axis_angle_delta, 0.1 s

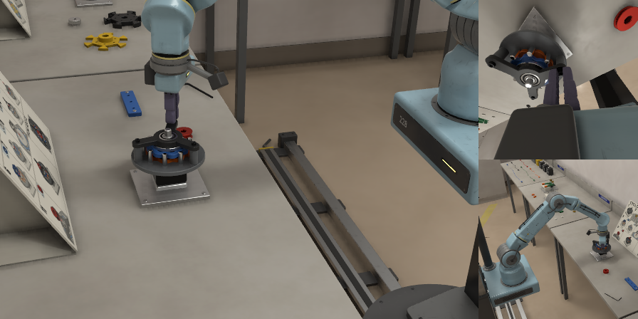R 661 -22 116, 1 1 -100, -50 -87 -1, 7. Base. Camera 921 1213 743, -26 -83 -49, -96 29 2

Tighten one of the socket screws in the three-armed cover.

position: 0.1 -0.1 0.1; rotation: -0.03 0.01 -1.00 18.0; gripper: 0.6
base: 0.0 0.0 0.0
